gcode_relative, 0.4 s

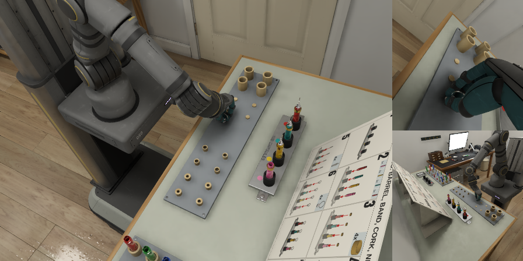R 404 76 875, 0 0 -100, 14 99 0, 0, tips 14 33 103, 20 44 105, 5 46 105. Base. Camera 731 -416 1636, -39 45 -80, 84 53 -12

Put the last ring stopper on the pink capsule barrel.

G91 G1 X11.1 Y-7.2 Z35.2 A0.0 B0.0 C-6.7 S0.0
M100 (thumb) -1.5 -2.7 1.5
M100 (index) 0.7 1.3 0.7
